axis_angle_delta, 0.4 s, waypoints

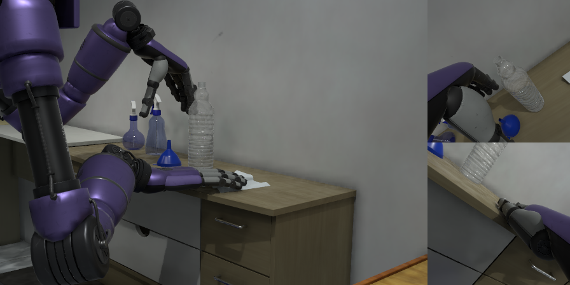R 645 -187 649, 46 -6 -89, 88 -12 46, 52, tips 96 182 130, 46 252 169, 7 269 177, -31 254 170, -70 215 149. L 758 84 952, 0 0 -100, -100 0 0, 168, tips 26 18 216, 37 -182 218, 7 -183 219, -22 -184 213, -49 -181 180. Camera -409 -1448 1123, 66 74 -14, 75 -66 2

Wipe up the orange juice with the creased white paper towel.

right position: 0.1 3.3 -0.2; rotation: -0.01 0.90 0.44 1.1; gripper: 5.1; thumb: 0.1 0.0 0.0; index: 0.0 -0.1 0.1; middle: 0.1 -0.2 0.3; ring: 0.0 -0.1 0.1; little: 0.0 0.1 0.1
left position: 0.0 0.0 0.0
